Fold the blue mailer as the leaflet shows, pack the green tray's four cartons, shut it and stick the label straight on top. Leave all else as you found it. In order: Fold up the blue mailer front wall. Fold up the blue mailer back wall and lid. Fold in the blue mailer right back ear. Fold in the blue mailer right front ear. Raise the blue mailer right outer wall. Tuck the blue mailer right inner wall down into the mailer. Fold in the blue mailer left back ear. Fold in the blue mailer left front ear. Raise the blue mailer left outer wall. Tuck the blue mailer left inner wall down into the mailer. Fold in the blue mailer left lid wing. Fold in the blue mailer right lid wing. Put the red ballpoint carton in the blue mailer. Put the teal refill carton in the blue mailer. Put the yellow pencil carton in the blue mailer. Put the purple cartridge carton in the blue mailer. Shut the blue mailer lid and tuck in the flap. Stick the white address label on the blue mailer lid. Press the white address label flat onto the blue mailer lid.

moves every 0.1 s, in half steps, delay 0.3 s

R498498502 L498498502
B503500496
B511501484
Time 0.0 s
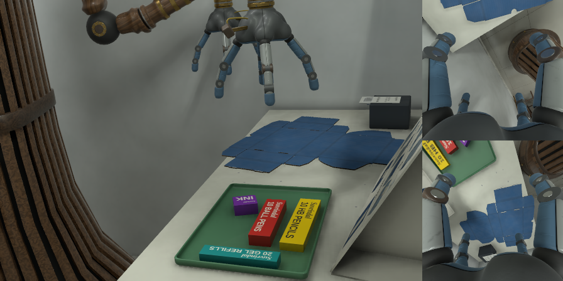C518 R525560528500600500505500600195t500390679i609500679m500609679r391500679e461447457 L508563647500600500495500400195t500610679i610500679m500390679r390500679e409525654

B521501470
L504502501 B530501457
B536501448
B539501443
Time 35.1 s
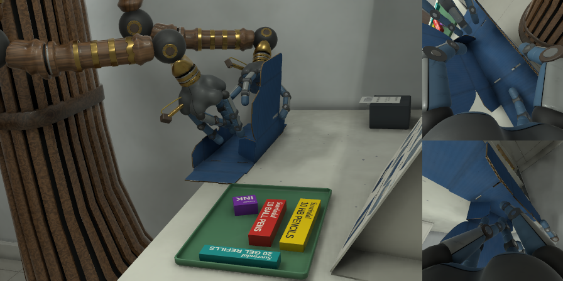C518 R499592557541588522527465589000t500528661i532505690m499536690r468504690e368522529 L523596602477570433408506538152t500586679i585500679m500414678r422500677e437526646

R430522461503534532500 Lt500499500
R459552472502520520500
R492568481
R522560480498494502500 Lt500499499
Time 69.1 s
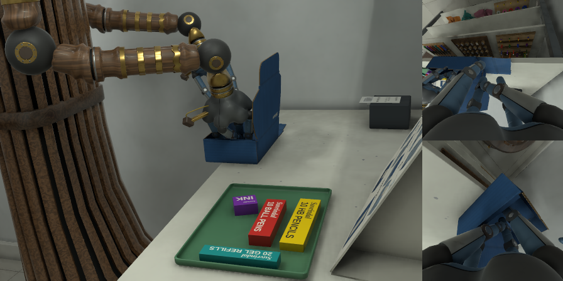C518 R506607562513594533534465587000t500528660i530505690m499537691r469504690e395526526 L503590639535584458485549586000t500473661i532494689m499465690r469496690e378505666

Rr482494501
Ri510494502r482494500
hold
Ri509494501r485494500 L502500498
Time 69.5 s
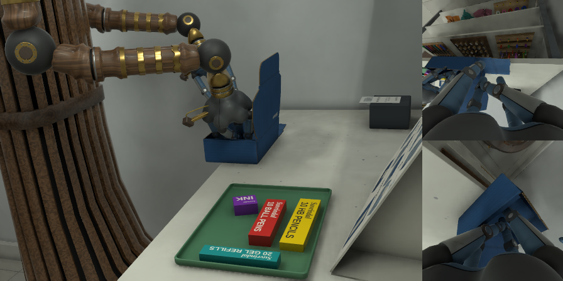C518 R506607562513594533534465587000t500528660i530505690m499537691r469504690e395526526 L503590639535584458484549586000t500473661i532494689m499465690r469496690e378505666

Ri511494501r485494500
Rr487494501
Rt500503498i512494501r488494502
Ri513494501r489495503
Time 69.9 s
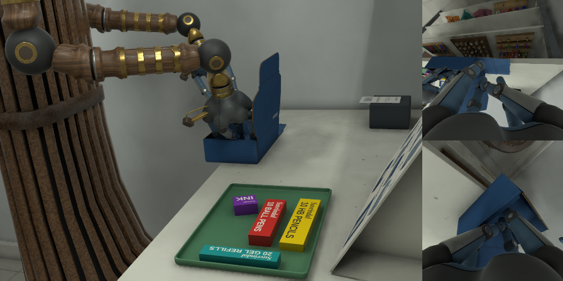C518 R506607562513594533534465587000t500528660i529505690m499537691r464504688e395526526 L503590639535584458484549586000t500473661i532494689m499465690r469496690e378505666

Ri514494501r490494504 L500508498496496500500
Rt500502498i515494501r491494504 L495546492480474502500
L488586485462450504500
Ri510494499r491494503 L486606481456440505500
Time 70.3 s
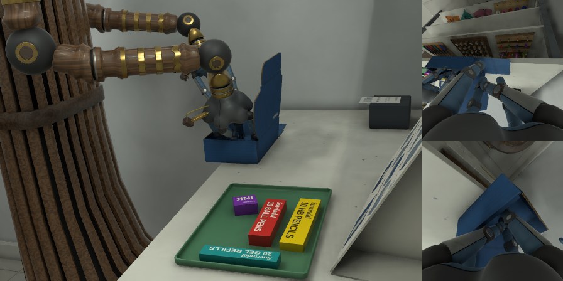C518 R506607562513594533534465587000t500528660i528505689m499537691r462503687e395526526 L503590639535584458484549586000t500473661i532494689m499465690r469496690e378505666

Ri510494500r491495503 L488608483458442504500e506508481
Ri509494501 L500604480470460503500
Rr493494502 L512594479486480501500
Ri506495503r491494502 L532564475
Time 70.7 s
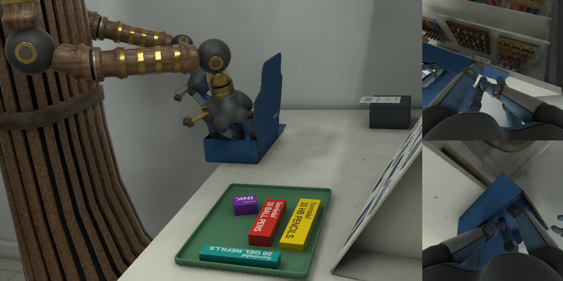C518 R507607562514594532534465587000t500528660i535505688m499537691r466503689e395526526 L501605636547575452460566564000t500473661i532494689m499465690r469496690e377506659

L544530475502504496500
Ri505495503 L541490492512526481500
Rr492494502 L533462511523548465500r499500500
Ri505494502 L528446517526560457500
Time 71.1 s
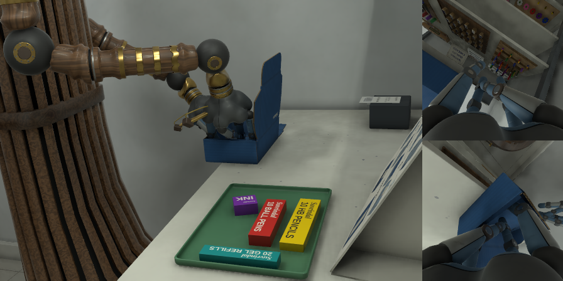C518 R507607562515594532534465587000t500528660i536504687m499537691r467504689e394526526 L504624631555568452449573545000t500473661i532494689m499465690r469496690e385511657

Ri505494502r492494502 L527438511524564455500
Ri504493502 L526432501522564458500
L525426489524560461500
Ri501493501r493495502 L516424476529554469500
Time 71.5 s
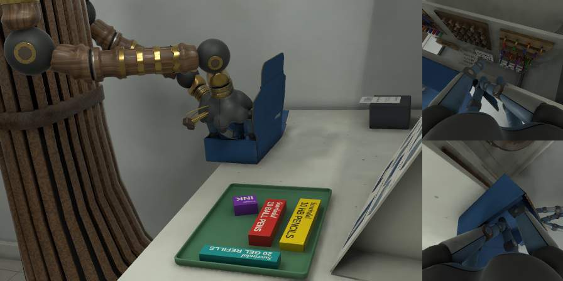C518 R507607562515594532535465587000t500528660i535506689m499537691r466503690e394526526 L512618632554563443483574565000t500473661i532494689m500466690r468496690e390513663

Ri504493502r494495502 L506424465536546476500m500503500e495490525
Rr494495501 L497432454541536486500e487490513
Rr490495501 L493440448546526493500m500505499e489492507
Ri507493502r494495501 L499450452543512504500t500497498
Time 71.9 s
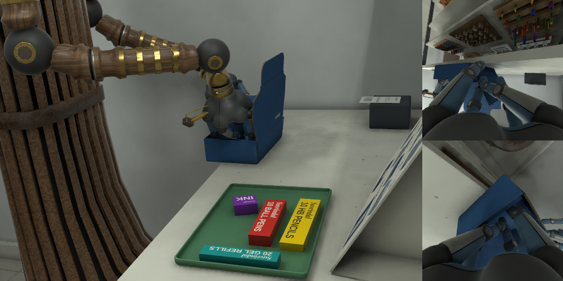C518 R507607562515594532535465587000t500528660i533506689m499537691r466503690e394526526 L516602630543561433534557574000t500473661i532494689m499466690r468496690e393512673

Ri506493501r493495501 L506458459537496512500
Ri503493501r494495501 L512464459538486516500t500496496
Ri507492501r492495501 L513466452542482520500m500505499
Rr494495501 L517470446542484522500
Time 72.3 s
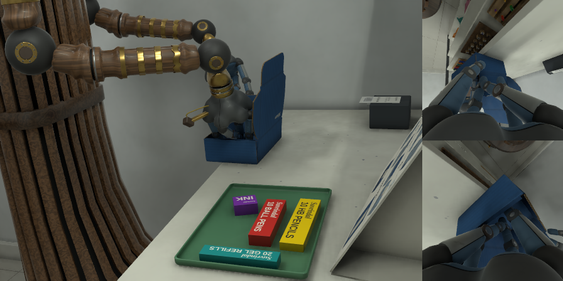C518 R507607562514594532534465587000t500528660i531506690m499537691r467503690e395526526 L515590621534578448553530580000t500474662i532494689m499466690r468496690e391510674

Rr492495501 L517480436539488524500t500497498
Ri509492501r494496501 L513496430533492525500t500498498m500504499
Ri509492501r491496501 L503512431522494520500t500497497
Ri509492501r493496501 L494524438511498513500t500496496
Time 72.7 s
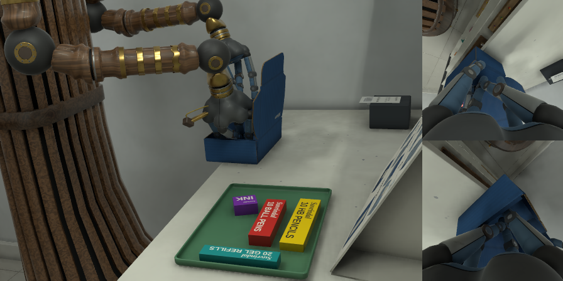C518 R507607562515594532535465587000t500528660i531506690m499537691r467503690e395526526 L517583613527594477541510591000t500474662i532494689m499468690r468496690e401517665

Ri509492501 L489536451505500508500t500498499
Ri509492500r490495501 L490546465502500504500t500496496
L496554478506498503500t500498498i500499500m500503499
R492524499i510491500r490495500 L503554492511498505500t500497497m500502499
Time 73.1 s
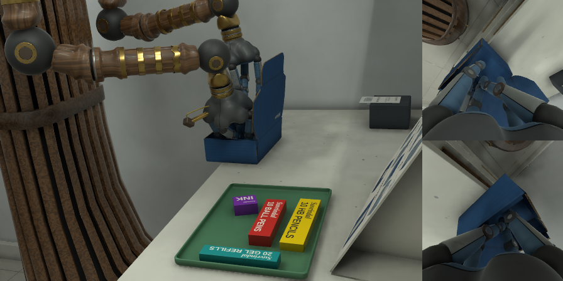C518 R507607562514594532535465587000t500528660i531506690m499537691r468503690e394526526 L518584600515599494537500593000t500474662i532494689m499467690r468496690e418523656

Ri507491500r493495500 L508550501515498505500t500499499i501498500
R490522497494500505500i506492500r489495500 L511546509517500506500t500496497i501499501m500502500
R489514493485498510500r493495499 L514538519517500508500t500499499
R489506487473498515500i505491501r496494499 L514526523515500509500t500497498m500502500
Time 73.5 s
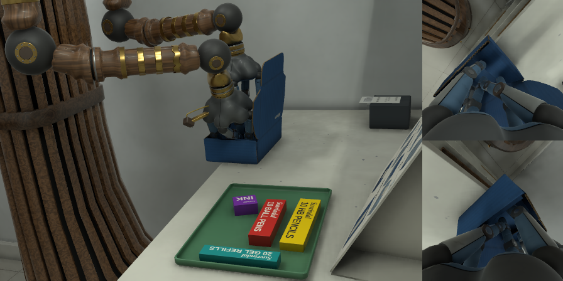C518 R507607562514594532535465587000t500528660i535505689m499537691r467504690e395526526 L517595595511599500536496593000t500474661i531495689m499466690r468496690e423525653

R488502483464500518500i504490502r495493500 L510516517t500497497i500501500m500504499r500503500
R486504483458500518500r497494501 L507508511t500497497i499501499
R486508479456500519500i502492502 L505504510r499506501
R488508481461500516500i502493502r500498501 L505504514r498507501
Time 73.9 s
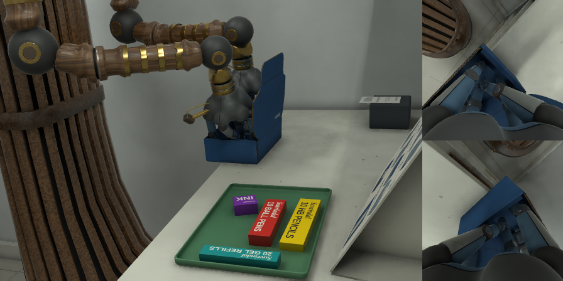C518 R506607560510597524535474590000t500528660i536506688m499537691r463504688e397526527 L520603598505599512537487592000t500473661i533494690m499464691r468494689e430526648

R491508487477500508500i502495501r502499501 L508504521t500498499r497508501
R489512487i500499500r506503500 L509504527502498500500r496509501
Ri499500500r506504500 L509504527t500497497r495510502
R491514489t500501499i500501501m500489498r506503500 L509506525r495513502
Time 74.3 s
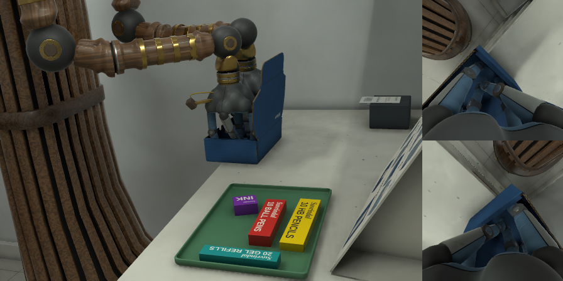C518 R505606557499600497536503593000t500529660i539499690m500540691r460499689e406526531 L521604600505599512537487592000t500473661i532492689m499465690r471490689e431526648

Rr504502500 Lr494515502
R498510484i495500500m499487497 L511504507r494517502
R517502468i491499499m500485497 L527504485t500498498i499509501r494519502
R535496450492498503500i489496498m500484496 L543504465502496500500i499510501r493519502
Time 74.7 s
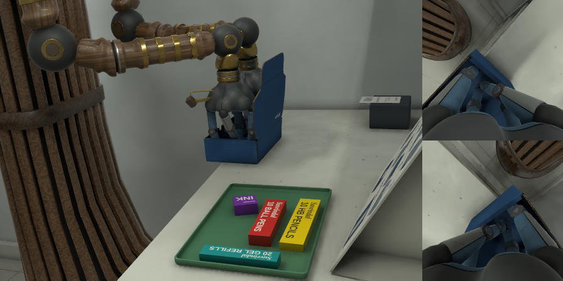C518 R504605556499600495536505593000t500529659i539503691m499543692r465503690e406526531 L523604603505599512537488592000t500472661i532487689m499464690r471485688e431526648

R542496441i489493498m500490498r502496500 L550504457i498511500r492518502
R540498442i491492498m500495499r504494500 L546502459504496498500t500499499i499511500r491519502
R532498444498498502500m500497499r506493499 L539502466i499511500r491520502
R525496453t500502498i495490499m500496499 L532502475502496498500i499510500r491520502
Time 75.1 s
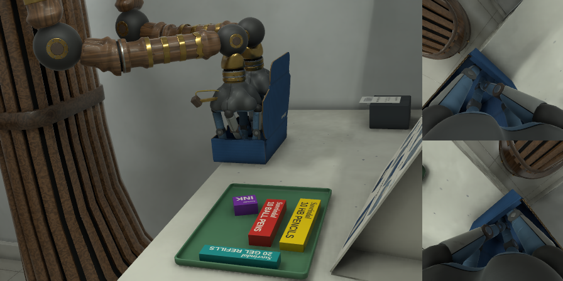C518 R509605551498600493536507593000t500529660i535511690m499535690r465509690e410526532 L527604599504599512537488592000t500473661i533491690m499464690r471491688e436526644

R514498464i498490500r505492499 L523500486i499508500r491519501
R508498481504500498500i499489500r506491499 L511500487500498498500r491517501
R504494500514500495500t500501499i500488500m500496499r507490499 L498494478498498498500i501505500r490517501
R501492512523500492500i500487500r507490498 L489478473492498501500i502503500r493515500
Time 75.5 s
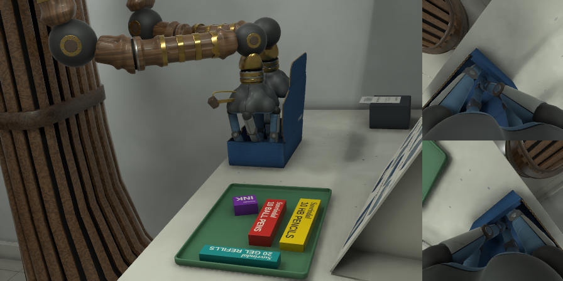C518 R518605542497600492534509594000t500529660i529511689m499536690r465508690e417525533 L536604589504599513535487593000t500473661i531497690m499465690r468497690e446526638

R499496512533500487500i502490500m500497500 L488444479486498501500i502496500r496512499
R501500510539500484500r499502500 L491424495484498502500i501494500r497503500
R501502508539502486500i503500501m500496499r496505501 L499430514486500503500i500494500r498498500
R501502506531502489500i502506501m500495499r496505501 L507448525490500505500r504491500
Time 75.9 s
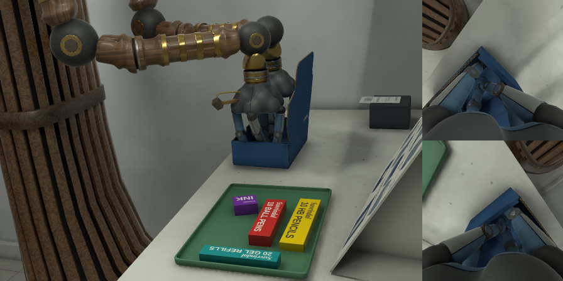C518 R520604542500600501534499594000t500529660i528502689m499536690r471499689e417525532 L536603584503599510535490593000t500473661i531502689m499465690r462509691e448526636

R500502504521500492500i501508501 L509472525496500504500r507489499
R500500502514500495500i500506500m500495499 L506490517500500504500r507488499
L501496508
R498498500502500498500 Lr502496500
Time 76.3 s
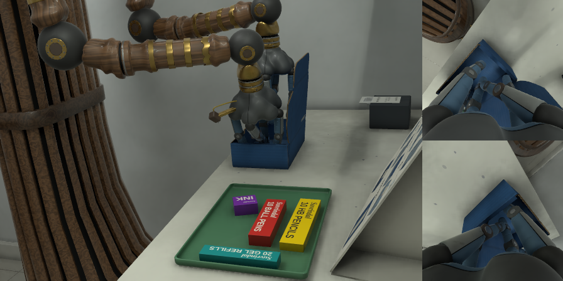C518 R521604545509596526534472590000t500528660i532499689m499537691r470502689e411526529 L536589586501600500535499594000t500473661i532495690m499465690r461509690e445526639

L498498500
hold
hold
hold
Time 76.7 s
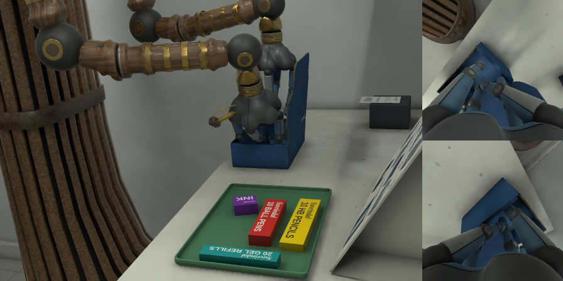C518 R522604546512594532533466588000t500528660i531505689m499537691r469503689e410526529 L537587588500600500535500594000t500473661i532495689m499465690r468497690e446526638

L496498502
hold
hold
hold
L507510509
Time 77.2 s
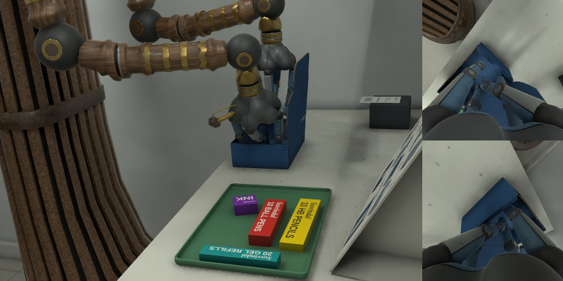C518 R522604546512594532532466588000t500528660i532505689m499537691r469503689e410526529 L537587588500600500535500594000t500473661i532495689m499465690r468497690e446526639

L514520515500502500500
L511522511
L502520504
L496520502
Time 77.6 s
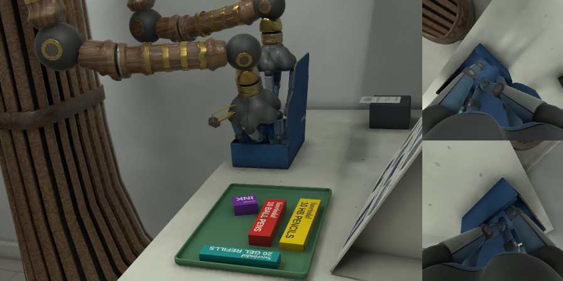C518 R522604546512594532532466588000t500528660i532505689m499537691r469503689e410526529 L538589590500600500535500594000t500473661i532495689m499465690r468497690e446526639

L496524502
Lr498501500
L498520504498500500500
L501498512490500503500r497501501
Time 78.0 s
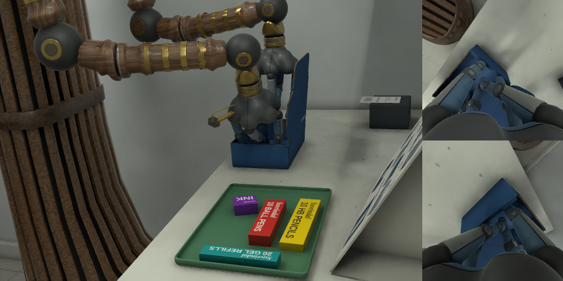C518 R522604546512594532532466588000t500528660i532505689m499537691r469503689e410526529 L539591590500600500536500593000t500473661i532495689m499465690r470496689e447526638

R500500504500506502500 L507474527481500506500r498501501
R502498524495528509500 L519462550469498509500
R504496542490554517500 L529466569463498512500
R507496552486566520500 L536478579459498512500r501500500
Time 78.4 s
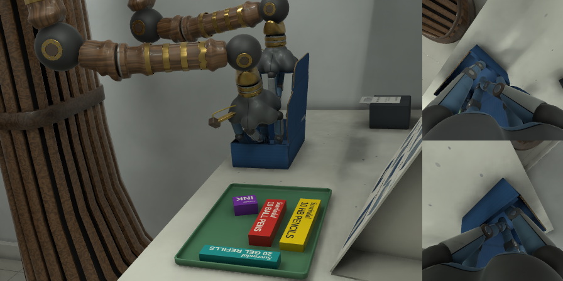C518 R522605546512594532533466588000t500528660i532505689m499537691r469503689e410526529 L540590592497600495536505593000t500473661i532495689m499465690r467496690e447526639

R511498551486568522500 L546484576459496514500
R511500549486566522500 L570488553469494515500
R512502543486562520500 L591490525480496516500
R507512525491540513500 L598492496488496517500
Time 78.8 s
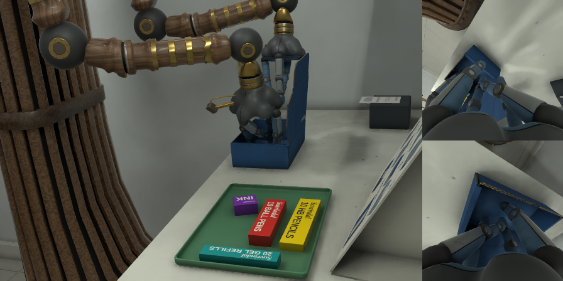C518 R523604554510597520568479570000t500528660i532505689m499537691r469503689e412526531 L546584606489594468532534588000t500473661i532495689m499465690r467497690e449526640

R499520508499516506500 L590498479494496517500
R494520501 L554506460495496511500
R490526501r499502501 L515514450492498505500
Rr498502501 L496516458494498501500
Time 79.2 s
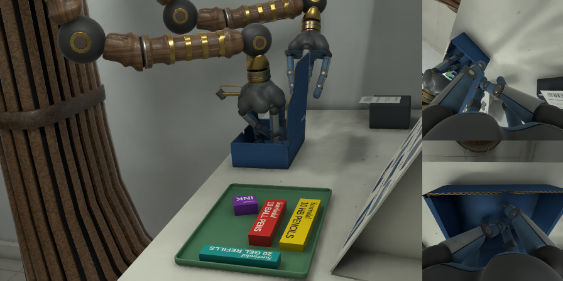C518 R526606561504600509591493541000t500528660i532505689m499537691r470502689e421524535 L566582609479586453523551583000t500473661i532495689m499465690r468497690e473521637

Rr495503501 L495510474496498500500
R490526503r495502501 L499504488
Rr494502501
R490524503506498503500r493502502
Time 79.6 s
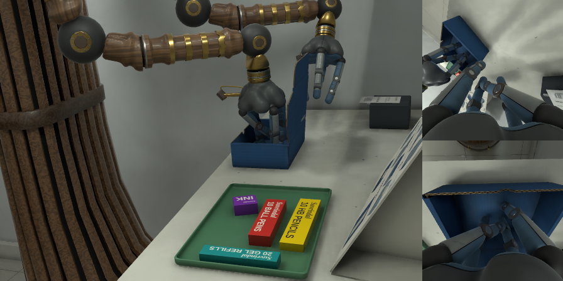C518 R526606561505600507591492540000t500528660i532505689m499537691r472503689e421524535 L570585600475582449520556580000t500473661i532495689m499465690r468497690e484517634

Rr493503502
Rr492503502 L494498501
Rr492504502 L476498504499496506500
Rr491504502 L457498511495490511500
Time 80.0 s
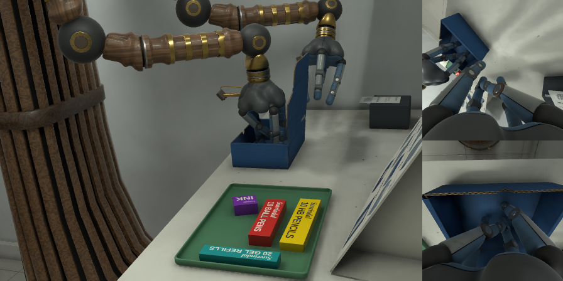C518 R527606561506600506591492540000t500528660i532505689m499537691r471502689e421524535 L570585599475582448519557580000t500473661i532495689m499465690r468497690e484517633

Rr492504501 L447502516495488513500
Rr495504500 L445504514497486512500
Rr489505501 L445506508497482510500m501504499
L442510502495478511500m502505499
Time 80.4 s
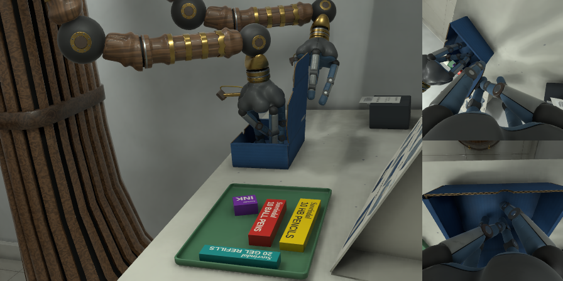C518 R526606561505600506591492540000t500528660i532505689m499537691r471502689e421524535 L564585601474580445513559580000t500473661i532495689m499465690r468497690e480518634

Rr486505502 L443510490493470513500m503505499
L447508475492462517500m504504500
Rr485505501 L458502462494456519500t500499499m505504500
L467496451494452521500
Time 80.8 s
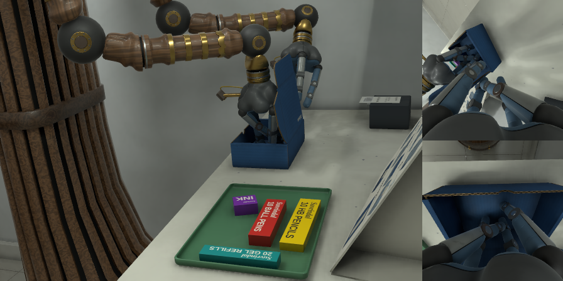C518 R526606561505600507591493540000t500528660i532505689m499537691r473503689e421524535 L553586602477576439495561579000t500473661i532495689m496466690r468497690e467523638

Rr486505500 L478492446496452521500t500495496
Rr490505500 L490490443498456522500m504507498
Rr489505501 L500488446505462526500t500497497
Rr488505502 L509488449511466531500m504506498
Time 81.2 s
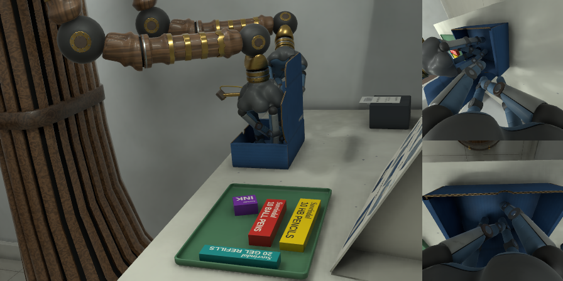C518 R526606561505600506591493540000t500528660i532505689m499537691r469503688e421524535 L545586594489571431461561569000t500475663i532495689m498466691r468497690e451526642

Rr490504503 L517490452516466537500t500497497
L522492456518466540500t500498498m504504499
L519496468514472535500t500496496
Rr491504504 L514498478510480523500
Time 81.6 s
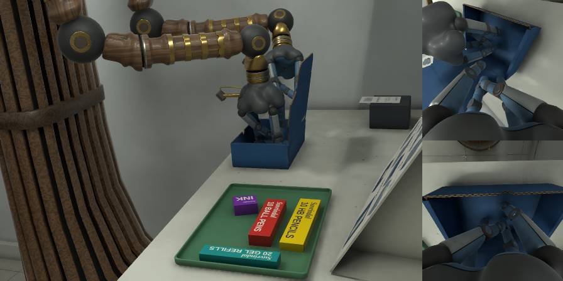C518 R526607561505600507591493540000t500528660i531505689m499537691r467504686e421524535 L546584584493574433431545556000t500474662i532495689m499468690r468497690e447526642

L507500487505490512500t500495496
R492522501r491502504 L500500500500500500500t500494495
Rr492501503 L483500534492518481500t500496496m502503499
L469500566484534463500m501503499
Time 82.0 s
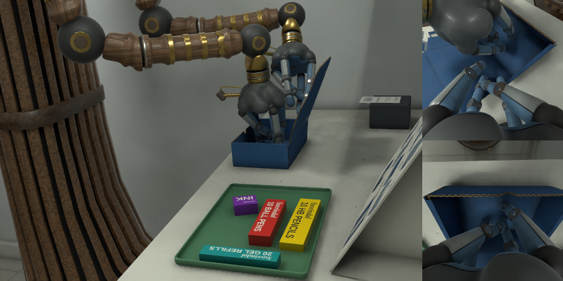C518 R526606561505600507591492540000t500528660i531505689m499537691r468505688e421524535 L549583578489578438414523545000t500474662i532495689m500469689r468497690e454525638

Rr491501503 L462500578483546455500m501504499
R490520501r489500503 L467498574487552455500t500499499
R490498501r488500503 L478496559498562458500t500495496m500502500
R492470497506498501500r487499502 L488494543508568461500t500495496
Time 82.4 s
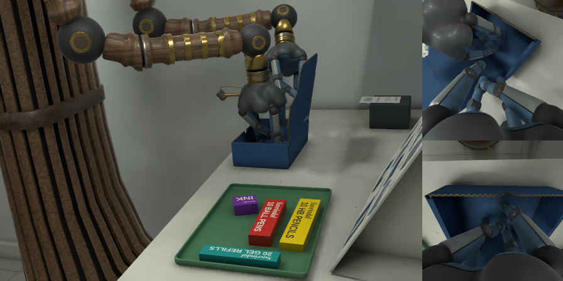C518 R527606561506600507591492540000t500528660i531505689m499537691r470505689e421524535 L545583587491575434427540556000t500473661i532495689m500467690r468497690e449526641

R487442487511492487500r491498501 L487490529514570460500t500498498
R474426481515486470500r501498500 L480490516516562460500t500498498m500504499
R457426474518482460500r502499500 L462492478517524468500
R453430469518478456500e372504451 L445494435514484478500
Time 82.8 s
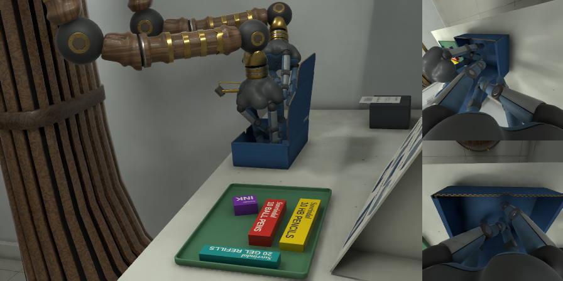C518 R526602561506599509591490541000t500528660i531505689m499537691r461505691e420524535 L541582599486578439475557579000t500472661i532495689m499464691r468497690e446526643

R452446447514470462500 L443500411513458487500
R456464420511460475500 L452508404515450492500
R460482404509456487500r501500500 L475524414526458503500t500497497
R465492399504454496500 L495538428540470516500
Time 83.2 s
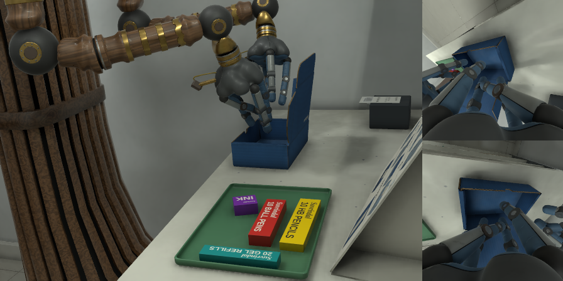C518 R518586556531592523577461551000t500528660i531505689m499537691r464504691e396526526 L533581592497587450494549587000t500473661i532495689m499465690r468497690e435526647

R475496398500454498500 L506548439544478522500t500497498
R487498399500456500500 L507554449542482522500t500498499
R503498413498466500500r499500500 L503566470530488513500t500497497
R519498432496476500500 L497572490513496505500t500499499
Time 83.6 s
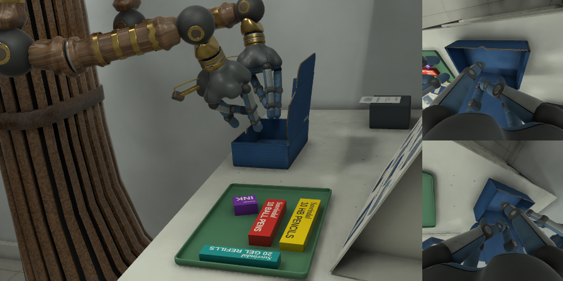C518 R510582536529588537553453570000t500528660i531505689m499537691r464504691e386526522 L528588575503596473467527590000t500473661i532495689m499465690r468497690e433526647

R517498454496484500500 L494564501502500502500t500498498
R511496475496490500500 L496544502
R507498489r497500500 L498530502t500497497
R502500496 L496526502r498499500
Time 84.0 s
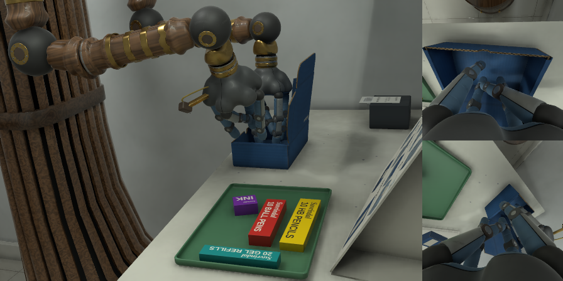C518 R512582518521588542536453581000t500528660i531505689m499537691r467504690e397526523 L529603570496599491459507591000t500473661i532495689m499465690r468497690e446526637

R500500498r497500500 L492526501r497499500
Rr496500501 Lt500498498r496499500
Lr493498501
Lt500498499r493498502
